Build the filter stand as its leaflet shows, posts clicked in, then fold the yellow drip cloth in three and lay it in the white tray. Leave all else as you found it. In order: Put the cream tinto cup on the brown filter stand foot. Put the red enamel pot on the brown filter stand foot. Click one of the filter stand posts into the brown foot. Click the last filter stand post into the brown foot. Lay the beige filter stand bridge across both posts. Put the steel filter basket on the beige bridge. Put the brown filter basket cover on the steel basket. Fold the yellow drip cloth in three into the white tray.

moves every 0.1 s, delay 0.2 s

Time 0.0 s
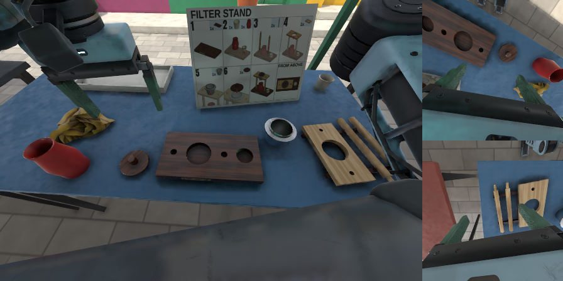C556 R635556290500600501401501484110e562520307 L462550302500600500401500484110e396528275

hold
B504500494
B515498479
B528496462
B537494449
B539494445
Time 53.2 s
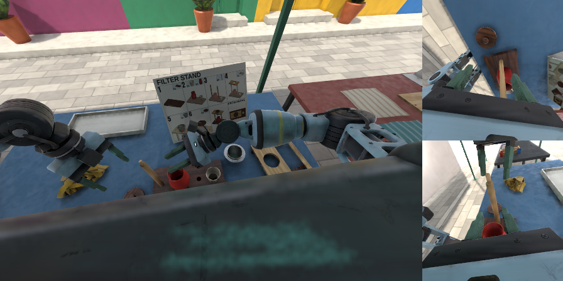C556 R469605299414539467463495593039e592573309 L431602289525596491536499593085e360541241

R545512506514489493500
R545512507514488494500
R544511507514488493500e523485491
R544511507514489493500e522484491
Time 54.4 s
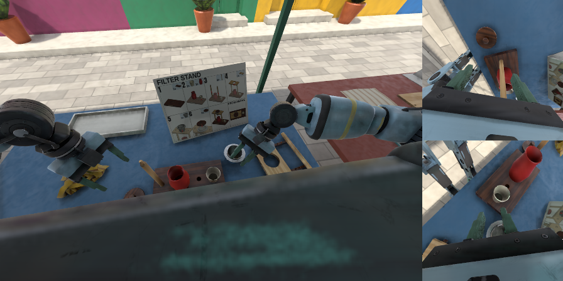C556 R528619309450582472419467548035e624557293 L431603289525596491536500593085e361541241

R544509509514489493500
R544509509513490493500
R544509509513490493500
R544509509514489493500
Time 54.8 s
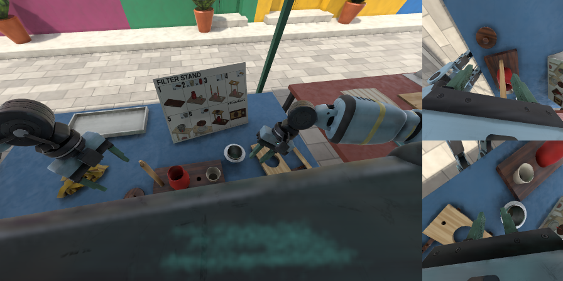C556 R547623313462591483409467527035e632554284 L431603289525596491536500593085e361541241

R543509509514489493500
R543508510514490493500
R544508510514490493500
R544508510514489494500
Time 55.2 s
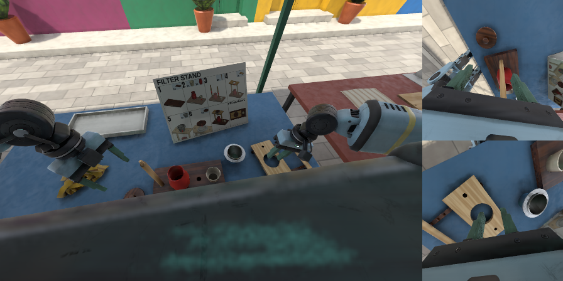C556 R567627316474596498404474505035e639551272 L431603289525596491536499593085e361541241

R543508510513489494500
R543507510513490493500
R541507510514490493500
R538506509513490494500
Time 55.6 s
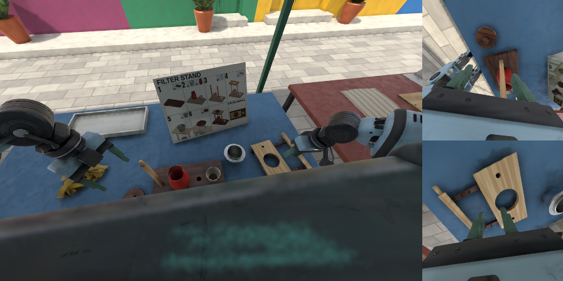C556 R586630321482597514402484485035e644547260 L431603289525596491536499593085e361541241

R529504507510493495500
R519503505506496497500
R510502502503498499500
R504501501
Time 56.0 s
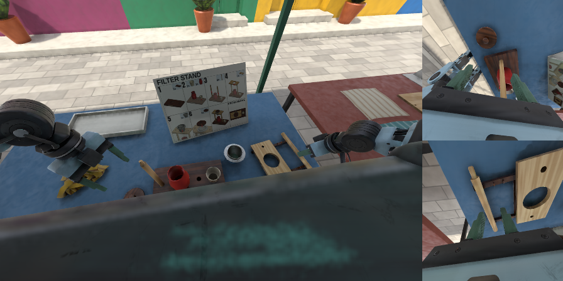C556 R602633324488595530405497469035e647544252 L431603289525596491536499593085e361541241

hold
R500500500
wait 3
R500509500
R500518500500500499500
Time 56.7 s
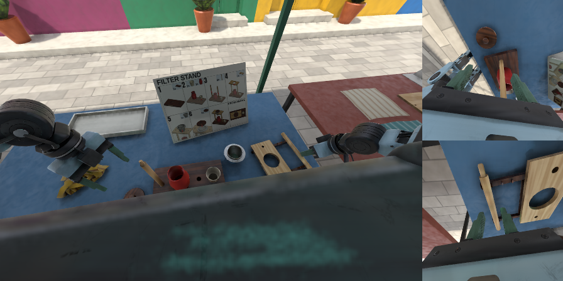C556 R605633325488594532405499468035e647544250 L431603289525596491536500593085e361541241

R500523500
R500523500501501500500
R500520499
R501516499500501499500
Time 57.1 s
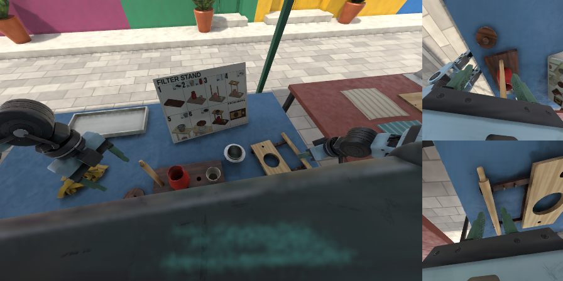C556 R605640325489594532405500468035e646546253 L431603289525596491536500593085e361541241

R500508500
R500503500
hold
R500500500500500500465
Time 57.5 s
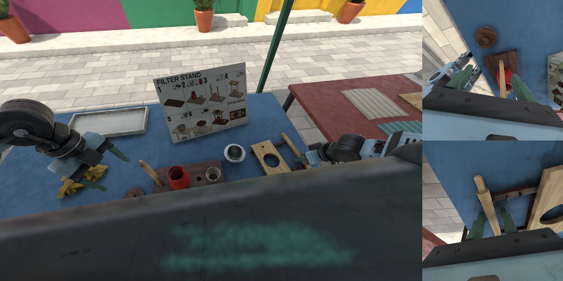C556 R605647325490594533405501469035e645548256 L431603289525596491536500593085e361541241

hold
hold
hold
hold
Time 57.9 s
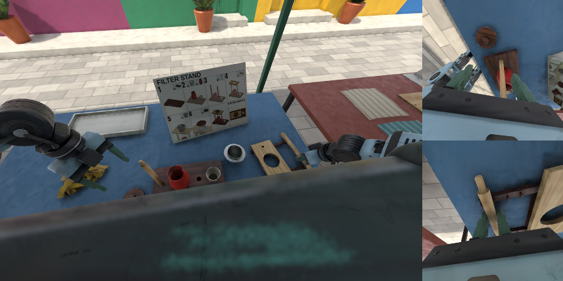C556 R605647325490594533405501469017e645548256 L431603289525596491536500593085e361541241

hold
R500486500
R500471500
R501458499497503500500
R501451499493507499500
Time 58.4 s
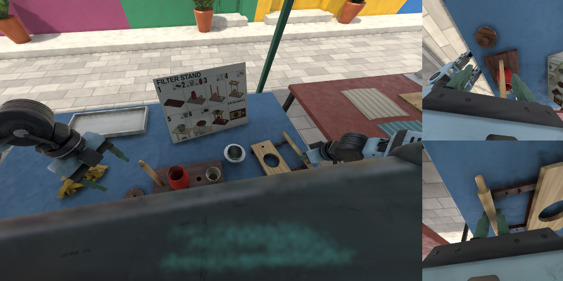C556 R605643325490594533405501469017e646547255 L431603289525596491536500593085e361541241

R501449498489510499500
R501451497487512499500
R500453497486513498500 L500500500
R497455496486513499500
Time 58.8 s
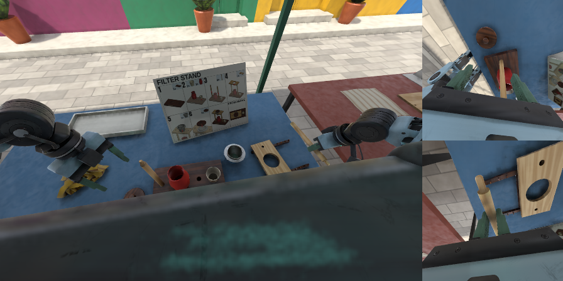C556 R606622324494597522402499480017e647542250 L431603289525596491536500593085e361541241

R491459495486513500500
R484465494486513501500
R475472493486513502500
R468478492486513503500
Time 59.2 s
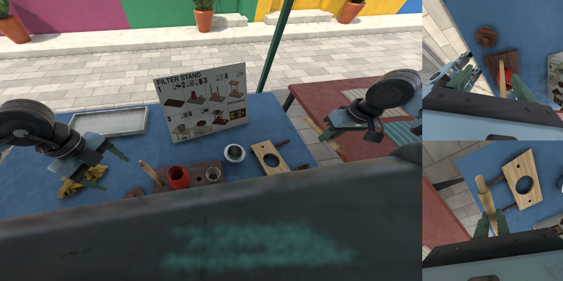C556 R603603322497600503400497500017e646542254 L431603289525596491536500593085e361541241

R460484490486513505500
R455488489487513506500e489502528
R450493488487513507500
R446496488488512508500
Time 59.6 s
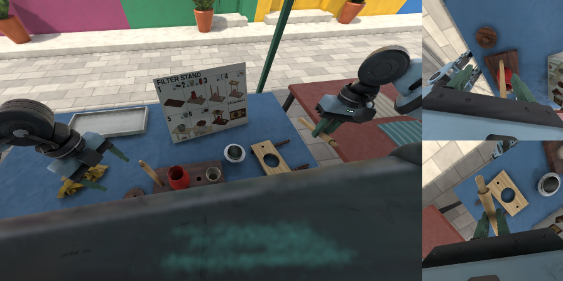C556 R590594319491599486402494518017e643545266 L431603289525596491536500593085e361541241

R444499487488512508500
R443499487488512508500
R443498488488513509500
R443498489488513509500
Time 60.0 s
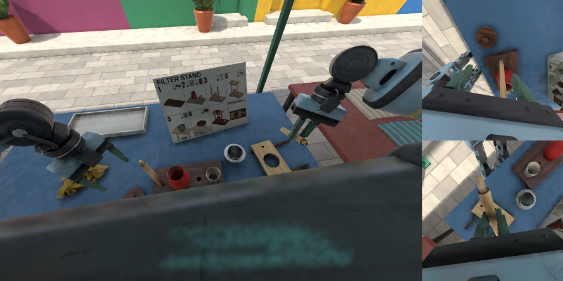C556 R564592312475592469409489540017e637546278 L431602289525596491536500593085e361541241

R443498488488513508500e482508522
R443498489488513508500e481508521
R443497489489512509500e480511520
R443498489488513509500e479514519
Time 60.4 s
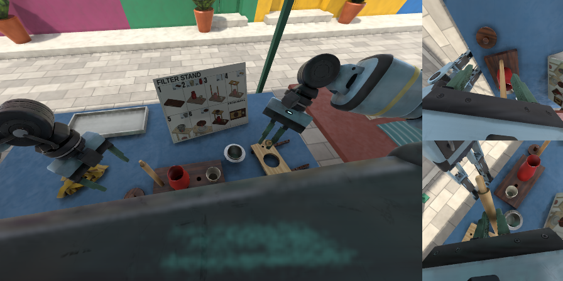C556 R539591307458581459420488559017e629551289 L431603289525596491536500593085e361541241

R444498490488513509500e478514518
R445498491489513509500
R448501491489513509500
R452504492489513509500
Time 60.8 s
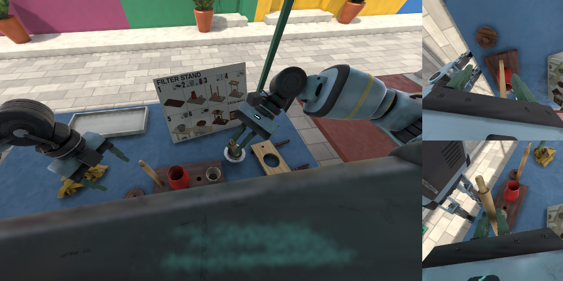C556 R517590303443569455432491573017e619556298 L431603289525596491536500593085e361541241

R458509494490513510500
R464513496491514511500
R472518498492514511500
R481521500493513511500
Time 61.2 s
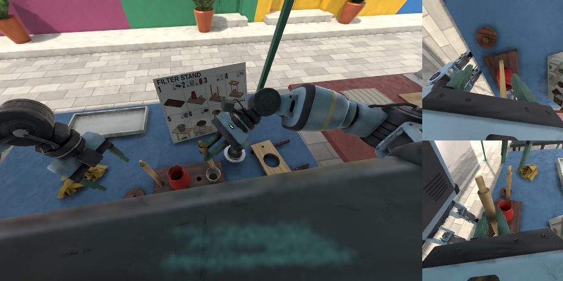C556 R494593299424551458450497587017e611565302 L431603289525596491536500593085e361541241

R490520501495510509500
R496516501498506506500
R499509501499503503500
R500503501500502501500
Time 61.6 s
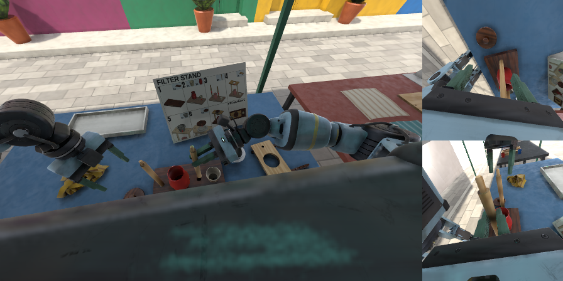C556 R487600299413536467464500593017e609576298 L431603289525596491536500593085e361541241

hold
R500501500
hold
hold
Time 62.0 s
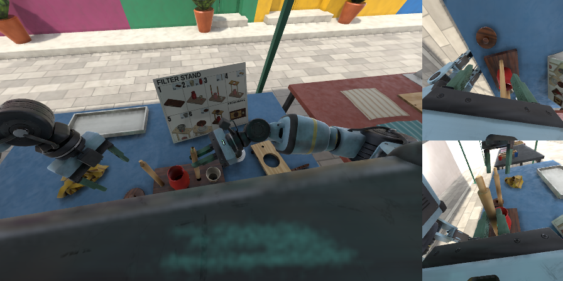C556 R486602299411534470468499595017e610578296 L431603289525596491536499593085e361541241

hold
R500505500499500500500e499499501
R500510500499500499500e499501500
R500511500499500499500e499504499
R500510500
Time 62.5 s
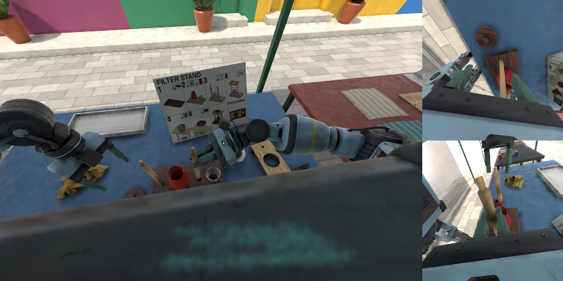C556 R486603299411534469467500595017e610578296 L431603289525596491536500593085e361541241

R500509499
R500507500
R500508500
R500509500
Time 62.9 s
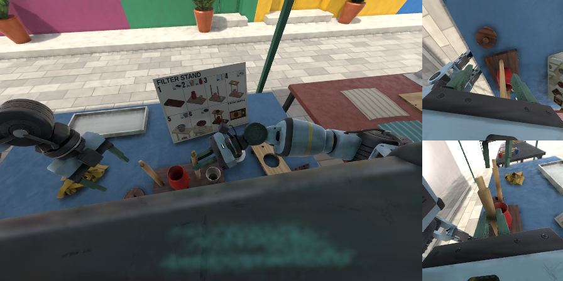C556 R486608299411534469467501595017e609580296 L431602289525596491536500593085e361541241

R500509500
R500509500
R501512500
R501514500
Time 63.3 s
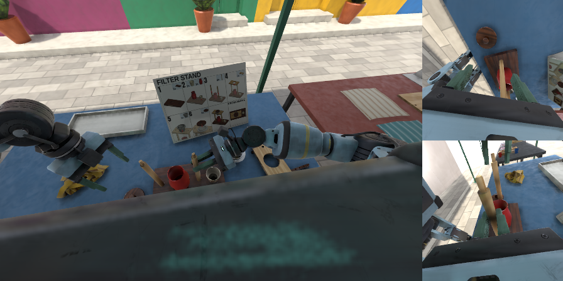C556 R486611299411534469467501595017e609582295 L431602289525596491536499593085e361541241

R500513500
hold
R501509500
hold
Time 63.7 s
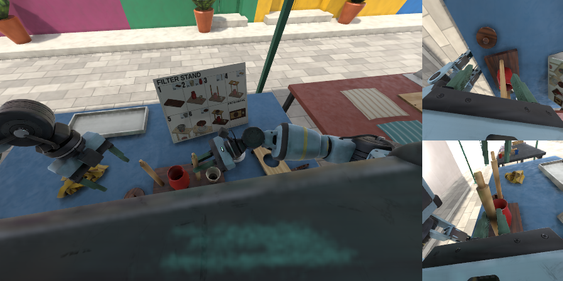C556 R486612299411533469467501594018e608584294 L431603289525596491536500593085e360541241

R501508500
R501503500
R501499500
R501498500
hold
